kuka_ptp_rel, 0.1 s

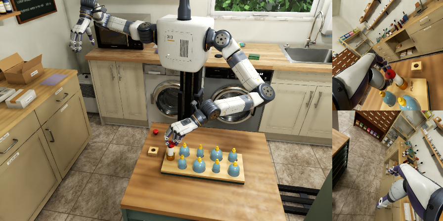R joints 73 101 -37 124 -83 84 -153, 379 -420 433, 0 0 -100, 100 0 0, 96, tips 15 -12 123, 21 106 124, 4 106 125, -13 107 122, -28 104 102. L joints 27 48 -39 107 62 -37 -10, 563 150 120, 28 -27 -92, -66 65 -39, 25, tips 12 -27 124, 23 -68 125, 5 -67 125, -10 -43 56, -22 -42 51. Torso joints 842. Base. Camera 1286 469 818, -75 -36 -55, -42 91 -2

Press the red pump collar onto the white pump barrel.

L: PTP_REL {A1 0.83, A2 -0.27, A3 -0.32, A4 -0.04, A5 -0.31, A6 -1.82, A7 0.80}
L: GRIP(10.8)
L: SET_thumb({thumb_x 1.9, thumb_y 0.4, thumb_z -0.9})
